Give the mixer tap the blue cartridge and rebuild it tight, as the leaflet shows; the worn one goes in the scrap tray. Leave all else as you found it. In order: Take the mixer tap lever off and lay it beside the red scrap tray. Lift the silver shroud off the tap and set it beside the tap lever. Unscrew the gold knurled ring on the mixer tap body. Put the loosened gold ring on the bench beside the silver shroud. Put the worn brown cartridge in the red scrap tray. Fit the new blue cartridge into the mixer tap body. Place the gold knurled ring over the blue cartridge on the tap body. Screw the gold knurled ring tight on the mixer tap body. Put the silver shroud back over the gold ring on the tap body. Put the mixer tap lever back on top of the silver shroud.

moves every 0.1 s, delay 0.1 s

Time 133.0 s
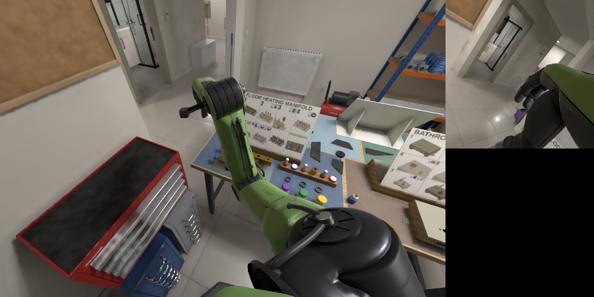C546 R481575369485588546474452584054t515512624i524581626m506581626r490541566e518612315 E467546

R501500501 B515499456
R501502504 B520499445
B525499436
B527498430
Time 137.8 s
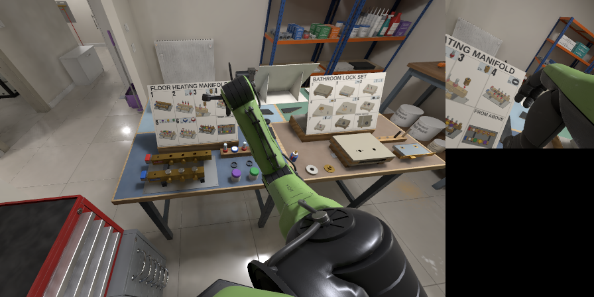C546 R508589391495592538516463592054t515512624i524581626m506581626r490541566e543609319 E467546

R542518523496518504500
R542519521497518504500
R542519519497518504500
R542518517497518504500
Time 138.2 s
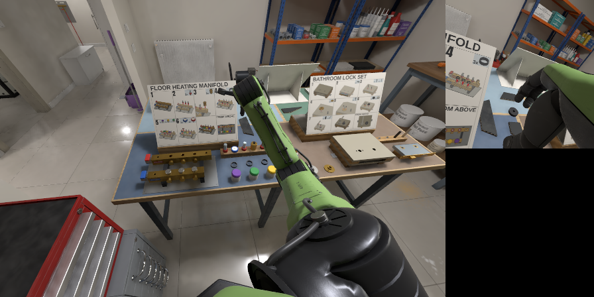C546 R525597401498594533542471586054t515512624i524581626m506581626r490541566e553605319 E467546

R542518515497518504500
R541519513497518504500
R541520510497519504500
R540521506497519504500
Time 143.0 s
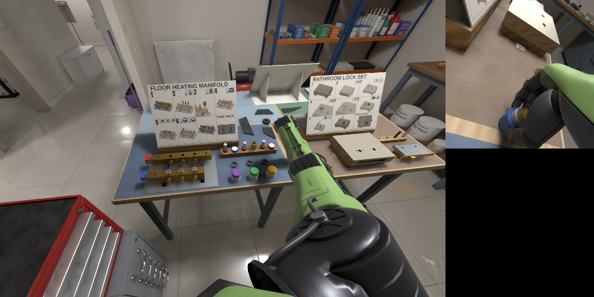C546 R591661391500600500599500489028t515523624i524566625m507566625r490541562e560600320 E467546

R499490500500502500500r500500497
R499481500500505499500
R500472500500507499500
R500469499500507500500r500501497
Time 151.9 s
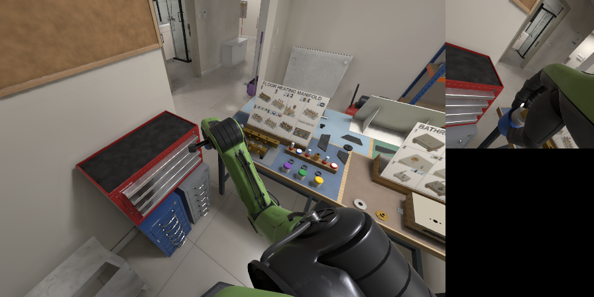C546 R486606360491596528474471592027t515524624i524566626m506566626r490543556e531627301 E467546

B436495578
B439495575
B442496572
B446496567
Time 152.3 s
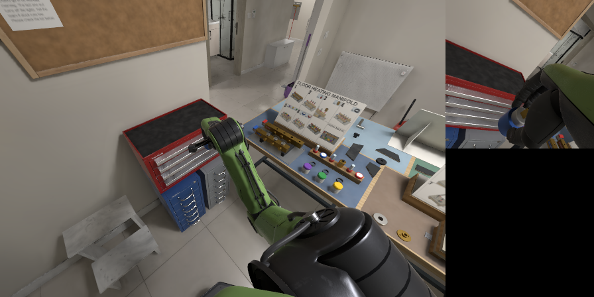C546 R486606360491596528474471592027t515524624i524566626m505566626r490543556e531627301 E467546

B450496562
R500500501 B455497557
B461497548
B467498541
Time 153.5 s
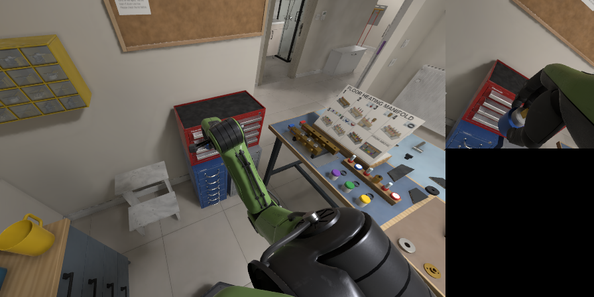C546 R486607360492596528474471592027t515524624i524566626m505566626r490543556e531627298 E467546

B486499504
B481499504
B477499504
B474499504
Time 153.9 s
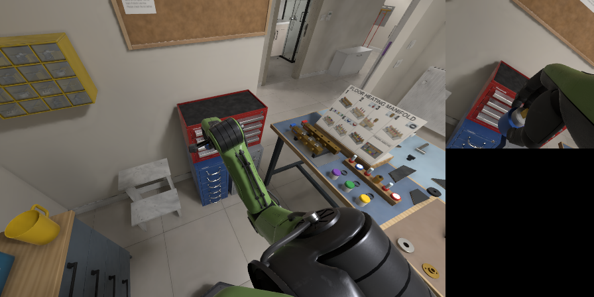C546 R486606360492596528474471592027t515524624i524566626m505566626r490543556e530627300 E467546

R501499499 B471499503
B467499503
B463500504
B460500505
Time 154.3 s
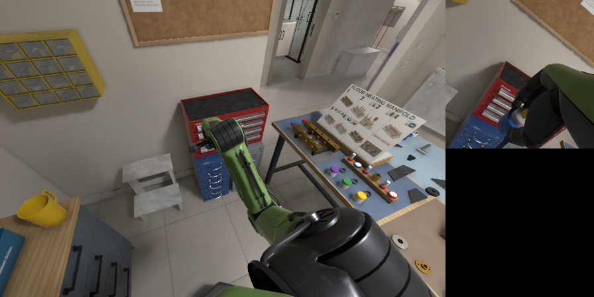C546 R487606360492596528474471592027t515524624i524566626m505566626r490543556e530627300 E467546

B457500507
B453500509
B450500511
B447500513
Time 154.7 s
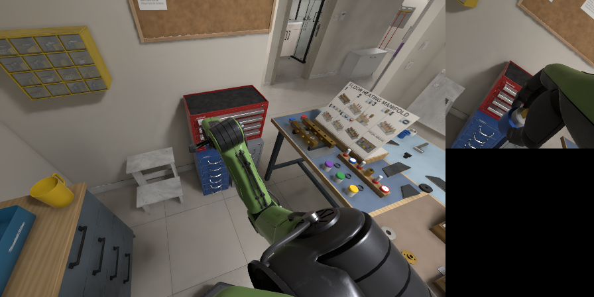C546 R487606360492596528474471592027t515524624i524566626m505566626r490543556e530627301 E467546

B444500514
Rt503520495m500491497 B441500516
B439500518
B437500520
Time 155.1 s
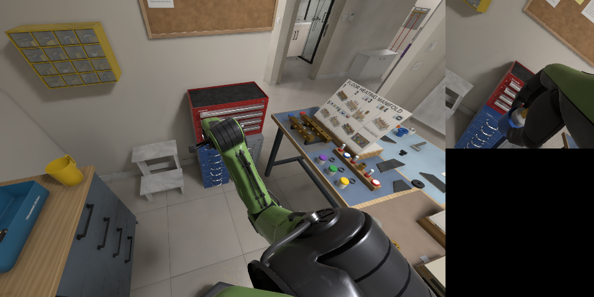C546 R487606360492596528474471592027t515524624i524566626m505566626r490543556e529627301 E467546

B435500521
B432500523
B430499524
R500499499 B429499526
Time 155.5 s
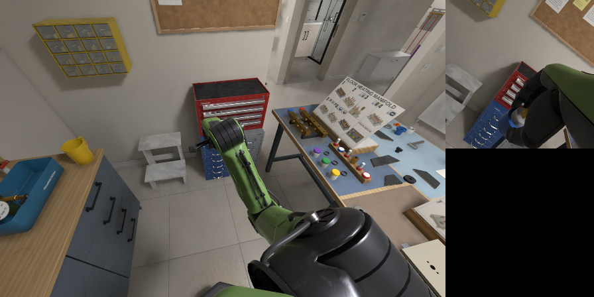C546 R487606360492596528474471592027t515524624i524566626m505566626r490543556e529627301 E467546

B427499526
B425499526
B424499527
B424499527
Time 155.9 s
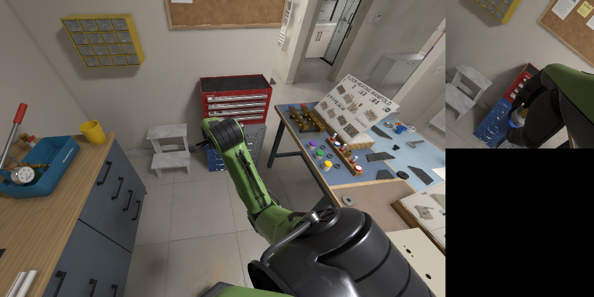C546 R486606360492596528474471592027t515524624i524566626m505566626r490543556e529627302 E467546

B423499528
B422498528
B421498528
B421498527
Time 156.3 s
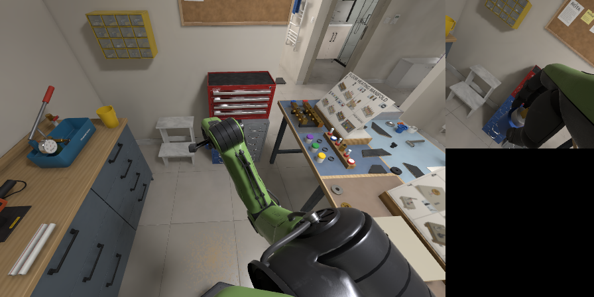C546 R486606360492596528474471592027t515524624i524566626m505566626r490543556e529627302 E467546

B421498526
B421498527
B422498526
B422498527
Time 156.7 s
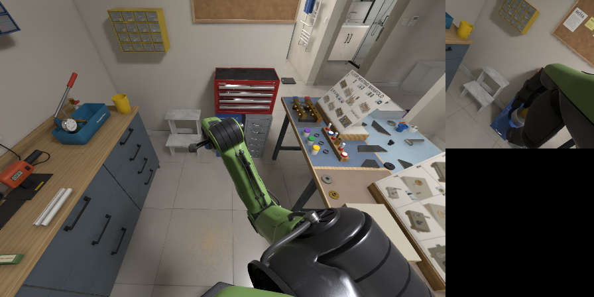C546 R486606360492596528474471592027t515524624i524566626m505566626r490543556e529627302 E467546

B423498526
Rt501520495 B424498526
B426498525
B427498524
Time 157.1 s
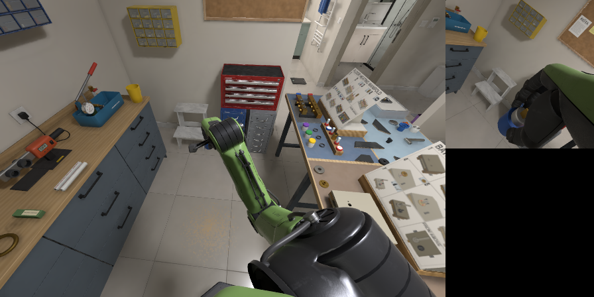C546 R486606360492596528474471592027t515524624i524566626m505566626r490543556e529627302 E467546

B428498523
B430498523
B431498523
B433499522
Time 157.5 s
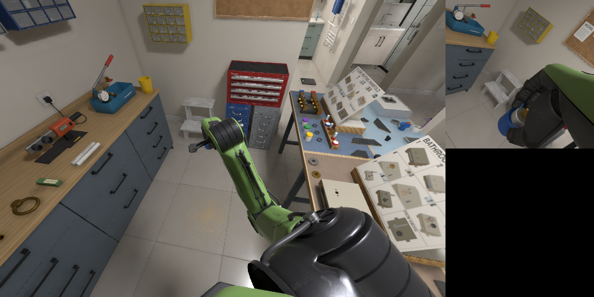C546 R486606360492596528474471592027t515524624i524566626m505566626r490543556e529627302 E467546

B436499521
B439499521
B441499521
B444499519
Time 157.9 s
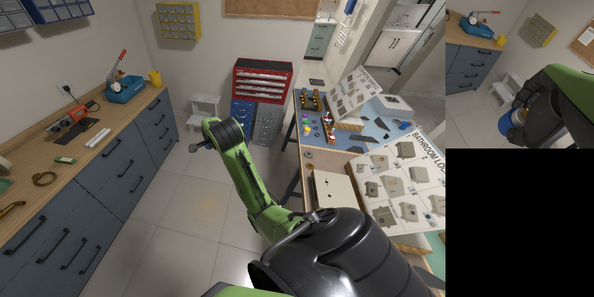C546 R486606360492596528474471592027t515524624i524566626m505566626r490543556e529627302 E467546

B446499518
R501500500 B449499517
B452499516
B456499515
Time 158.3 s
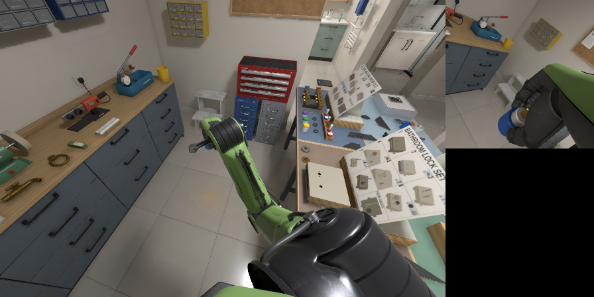C546 R487606360492596528475471592027t515524624i524566626m505566626r490543556e529627301 E467546

B460499513
B463499512
B466499511
B469499509
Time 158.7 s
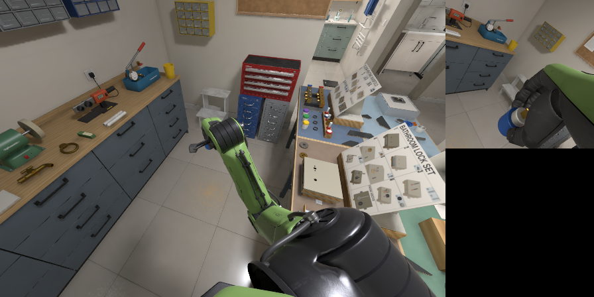C546 R487606360492596528475471592027t515524624i524566626m505566626r490543556e530627300 E467546

B473500507
B477500506
B481500507
B485500507
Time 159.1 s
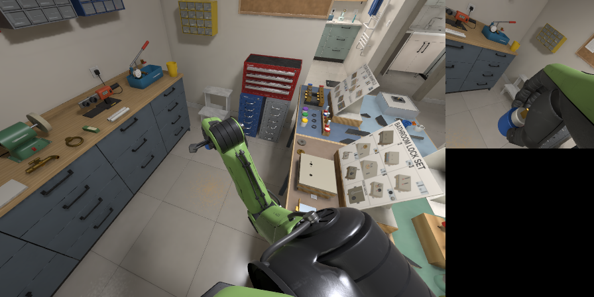C546 R486606360492596528475470592027t515524624i524566626m505566626r490543556e530627300 E467546

B489500505
B493500504
hold
B497500503
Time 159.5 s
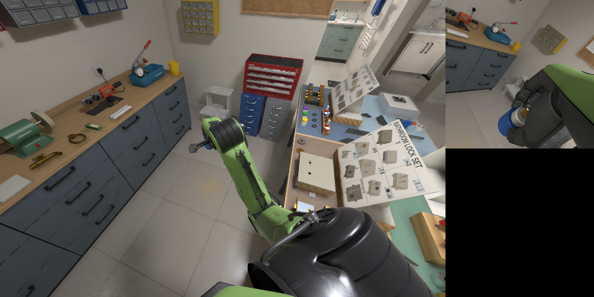C546 R487606360492596528475471592027t515524624i524566626m505566626r490543556e530627299 E467546

B494500505
Rt503520495m501491496 B489500508
B483500511
B477499514
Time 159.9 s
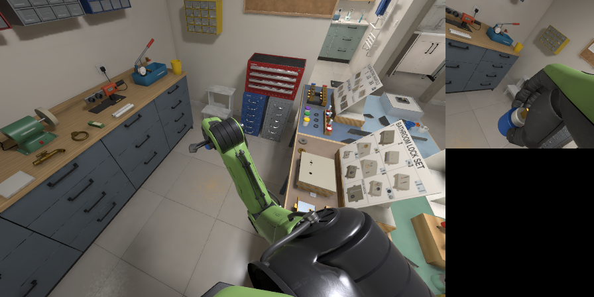C546 R487606360492596528475471592027t515524624i524566626m506566626r490543556e531627299 E467546

B472499516
B467499518
B462499520
R500499499 B457499524
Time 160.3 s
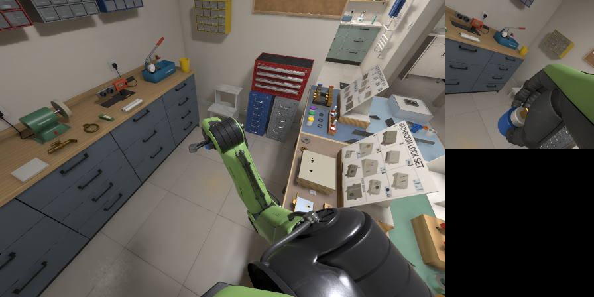C546 R487606360492596528475471592027t515524624i524566626m507566625r490543556e530627300 E467546

R500499498 B453499527
B449498531
B445498534
B441498535
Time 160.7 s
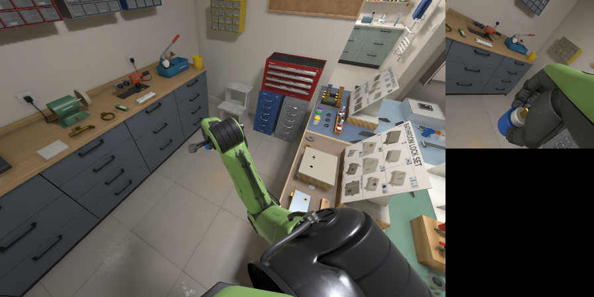C546 R486606360492596528474471592027t515524624i524566626m507566625r490543556e530627301 E467546

B438498537
B435497540
B432497542
B429497543
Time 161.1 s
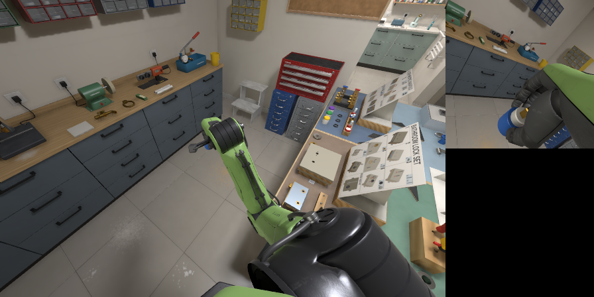C546 R486606360492596528474471592027t515524624i524566626m507566625r490543556e530627301 E467546

B427497543
B426497545
B425497546
B424496547
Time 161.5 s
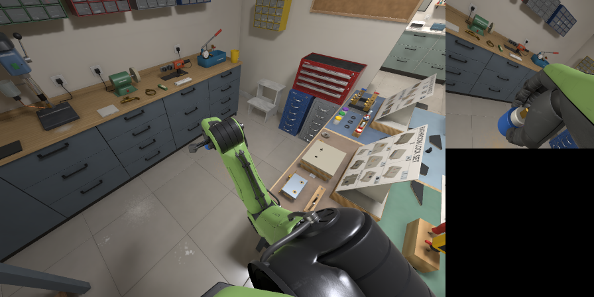C546 R486606360492596528474471592027t515524624i524566626m507566625r490543556e530627302 E467546

R499500501 B422496547
B423496546
B424497545
B425497545
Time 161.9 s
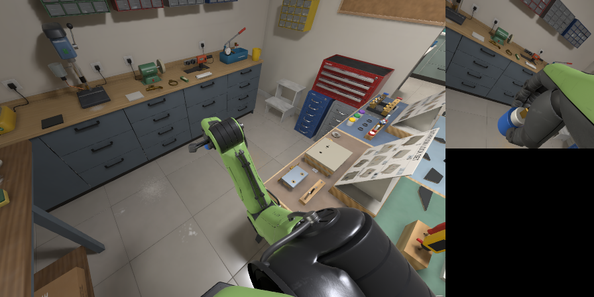C546 R486606360492596528474471592027t515524624i524566626m507566625r490543556e530627302 E467546

B425497545
B426496545
B428497544
B431497541
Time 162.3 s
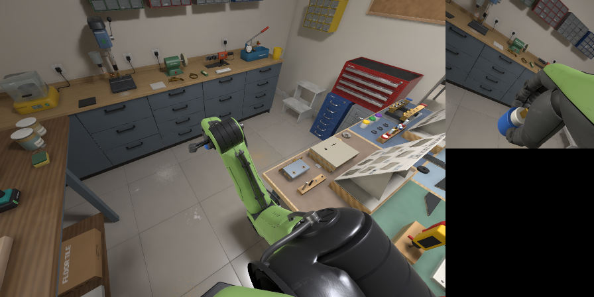C546 R486606360492596528474471592027t515524624i524566626m507566625r490543556e530627302 E467546

B433497539
B436497538
B439498535
R500500500 B443498533
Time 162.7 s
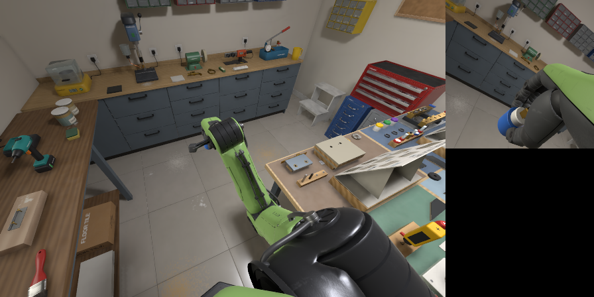C546 R486606360492596528474471592027t515524624i524566626m507566625r490543556e530627301 E467546

B447498531
B451498529
B455499525
B459499522
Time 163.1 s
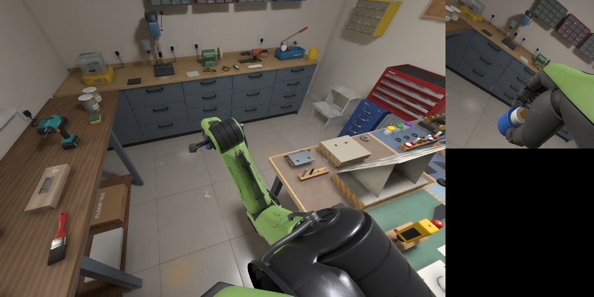C546 R486606360492596528474471592027t515524624i524566626m507566625r490543556e530627301 E467546

B464499519
B470499516
R500501501 B475500512
B480500510
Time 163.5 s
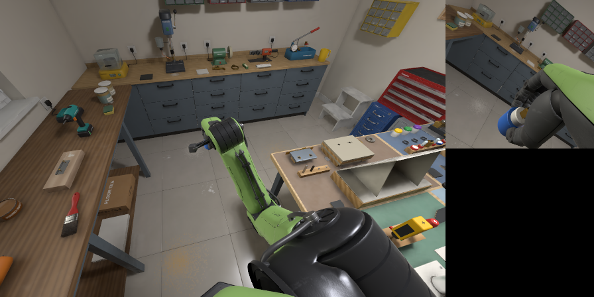C546 R486606360492596528474471592027t515524624i524566626m507566625r490543556e530627300 E467546

B485500508
B490500506
hold
hold
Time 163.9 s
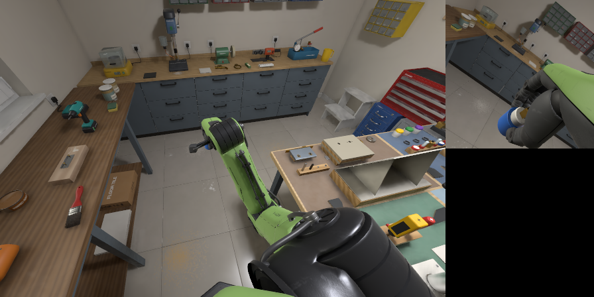C546 R486606360492596528474470592027t515524624i524566626m507566625r490543556e530627299 E467546

hold
R499500501
hold
hold
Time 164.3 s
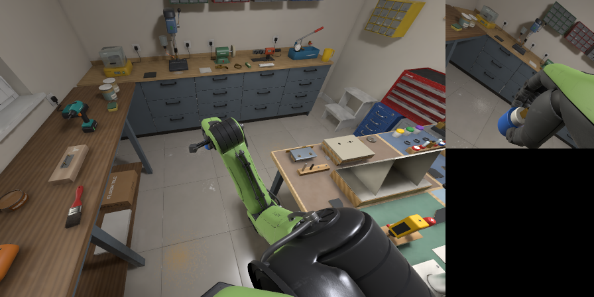C546 R486606360492596528474471592027t515524624i524566626m507566625r490543556e531627298 E467546

hold
hold
hold
B499500501
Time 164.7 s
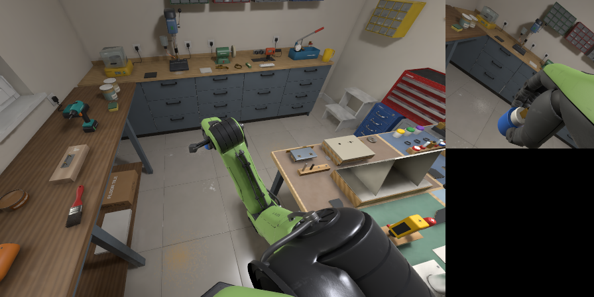C546 R486606360492596528474471592027t515524624i524566626m507566625r490543556e530627299 E467546

B494500504
B488500509
B480500514
B473500518
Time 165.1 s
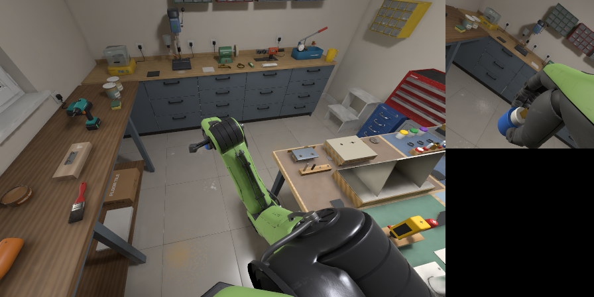C546 R487607360492596528474471592027t515524624i524566626m507566625r490543556e531627299 E467546

B466499523
B460499528
R500499499 B454499533
B449499537
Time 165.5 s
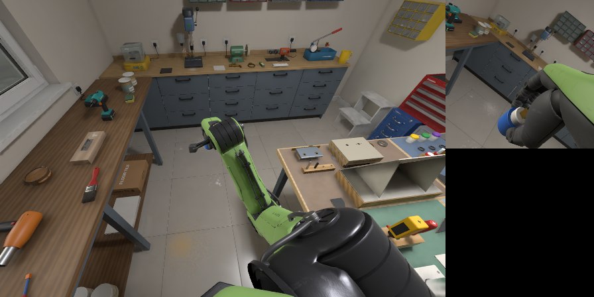C546 R487606360492596528474471592027t515524624i524566626m507566625r490543556e530627300 E467546

B444498543
R500499498 B439498546
B435497549
B432497552
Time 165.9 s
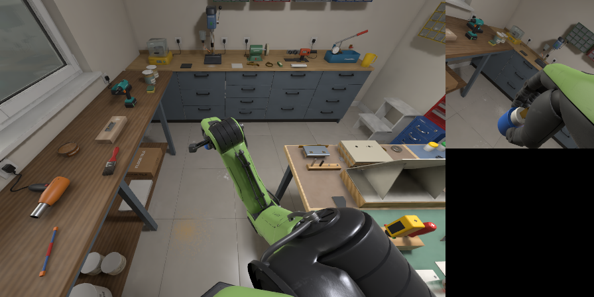C546 R486606360492596528474471592027t515524624i524566626m507566625r490543556e530627301 E467546

B429497554
B427496554
B426496556
B425496556
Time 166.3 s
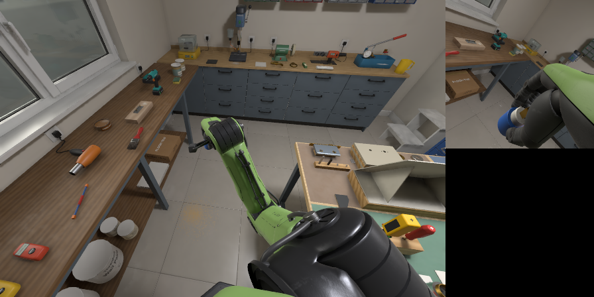C546 R486606360492596528474471592027t515524624i524566626m507566625r490543556e530627302 E467546

B425496555
B426496556
B428496554
B430496552
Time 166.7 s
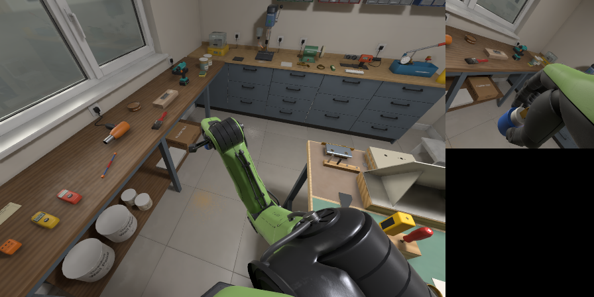C546 R486606360492596528474471592027t515524624i524566626m507566625r490543556e530627302 E467546

B433497549
B436497547
B440497545
B444497542
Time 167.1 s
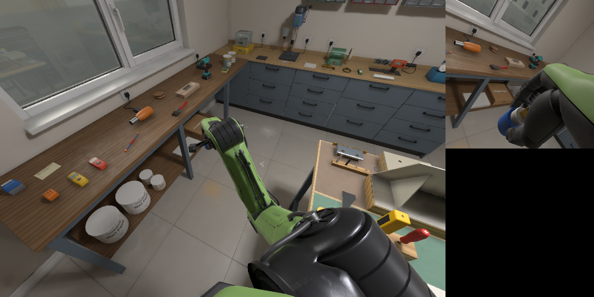C546 R486606360492596528474471592027t515524624i524566626m507566625r490543556e530627301 E467546

B450498536
B456498532
B462498528
B468499523
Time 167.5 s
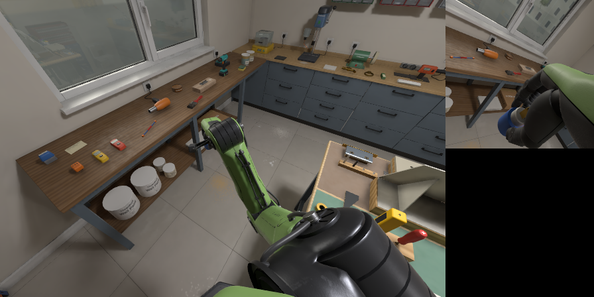C546 R486606360491596528474471592027t515524624i524566626m507566625r490543556e530627301 E467546

B475499516
R501500501 B482499511
B489499508
B496499503
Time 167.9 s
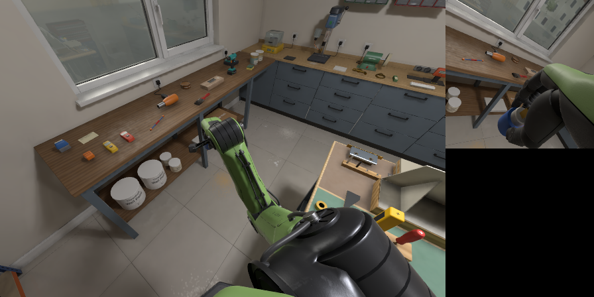C546 R486606360492596528474470592027t515524624i524566626m507566625r490543556e530627300 E467546

B500499496
B500499488
B500499479
B500499469
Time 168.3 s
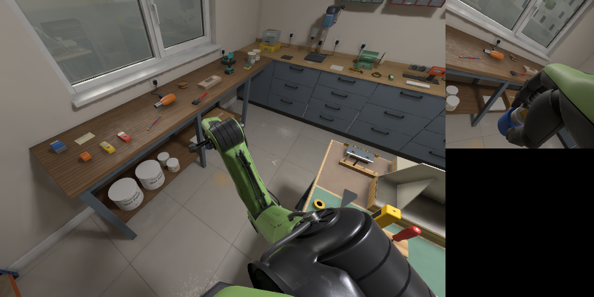C546 R487606360492596528474471592027t515524624i524566626m507566625r490543556e530627299 E467546

B500499459
R501500500500500500500 B500499450
B500499443
B500499436
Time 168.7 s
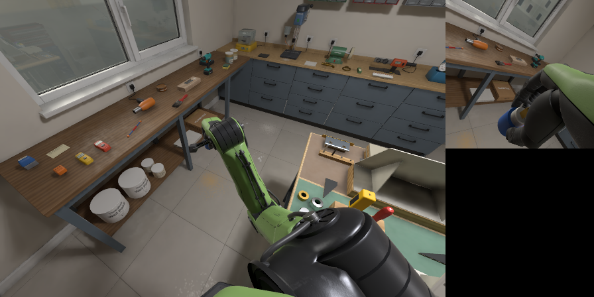C546 R487606360492596528475471592027t515524624i524566626m507566625r490543556e529627299 E467546

B500499430
B499499425
R501500500 B499499421
B499499417
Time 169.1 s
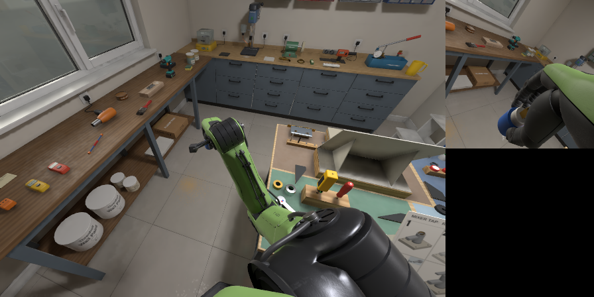C546 R487606360492596528475471592027t515524624i524566626m507566625r490543556e528627299 E467546

B500499415
B499499416
B499499417
R500499499 B499499417
